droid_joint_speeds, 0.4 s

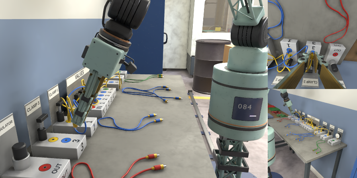R joints 41 40 109 -58 21 101, 605 -629 972, 5 -44 -90, 100 3 4, 11. Torso joints 155. Camera 1160 -372 1249, -94 -16 -31, -17 99 -1

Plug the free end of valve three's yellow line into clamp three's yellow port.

[0.08, 0.15, -0.13, -0.43, -0.01, 0.30, 1.00, 0.000]
